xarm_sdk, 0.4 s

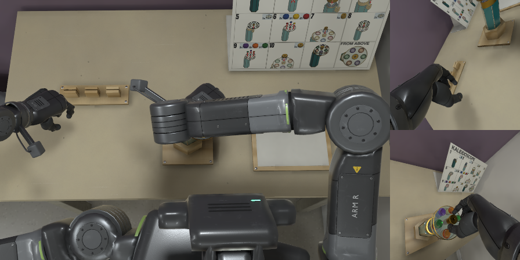R 352 113 230, 0 0 -100, 90 -44 0, 16, tips 14 25 125, 17 68 126, 7 45 70, -10 41 62, -22 41 56. L 278 453 128, 0 1 -100, -90 44 1, 13, tips 15 -27 125, 15 -67 125, 7 -44 74, -10 -40 66, -21 -39 60. Base. Camera 39 51 1091, 30 7 -95, 25 -97 1
right.set_servo_cartesian([352.1, 112.6, 230.3, 179.7, 0.1, 63.8])
right.set_gripper_position(143)
right.move_thumb(14.4, 25.2, 124.6)
right.move_index(17.2, 67.8, 125.5)
right.move_middle(7.0, 45.0, 69.8)
right.move_ring(-10.3, 41.4, 62.3)
right.move_little(-21.6, 41.0, 55.9)
left.set_servo_cartesian([278.2, 453.1, 128.2, 179.7, 0.6, -116.3])
left.set_gripper_position(115)
left.move_thumb(15.3, -27.2, 124.6)
left.move_index(15.4, -66.5, 125.1)
left.move_middle(6.6, -43.8, 74.2)
left.move_ring(-9.8, -40.0, 66.1)
left.move_little(-20.9, -38.7, 59.9)
base.move(0.0, 0.0, 0.0)

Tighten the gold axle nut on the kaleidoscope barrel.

right.set_servo_cartesian([352.1, 112.5, 230.2, 179.7, 0.1, 63.8])
right.set_gripper_position(28)
right.move_thumb(1.3, 35.4, 124.3)
right.move_index(29.1, 58.2, 125.1)
right.move_middle(6.9, 45.0, 69.4)
right.move_ring(-10.3, 41.4, 62.0)
right.move_little(-21.2, 41.0, 55.5)
left.set_servo_cartesian([278.1, 453.0, 128.3, 179.6, 0.6, -116.3])
left.set_gripper_position(114)
left.move_index(15.4, -66.0, 125.0)
left.move_middle(6.6, -43.9, 74.3)
left.move_ring(-9.8, -40.1, 65.8)
left.move_little(-21.2, -39.1, 59.5)
